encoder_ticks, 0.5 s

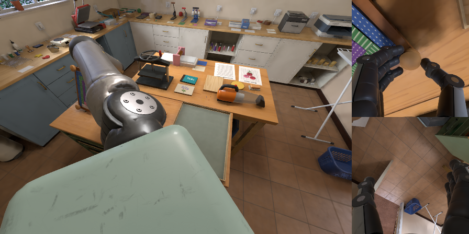R joints -3 135 20 123 -72 44 50, 390 -357 443, 0 0 -100, 0 100 0, 126, tips 0 -75 145, 23 74 147, 0 74 147, -23 74 147. L joints 64 104 -126 60 -35 34 -26, 51 817 57, 1 -3 -100, -7 100 -3, 36, tips 0 27 145, 23 -20 146, 0 -27 147, -23 -20 146. Torso joints 868. Base. Head 64 52. Camera 84 68 729, 27 55 -79, 90 -44 0
2011,3578,2278,3452,1229,2546,2620,126,0,-75,145,23,74,147,0,74,147,-23,74,147,2771,3236,620,2728,1650,2434,1755,36,0,27,145,23,-20,146,0,-27,147,-23,-20,146,868,0,0,2048,2774,2639

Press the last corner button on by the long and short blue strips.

2011,3579,2278,3451,1229,2546,2620,126,0,-75,145,23,74,147,0,74,147,-23,74,147,2776,3233,607,2731,1660,2431,1764,22,0,22,144,23,-20,146,0,-18,145,-23,-20,146,868,0,0,2048,2773,2639
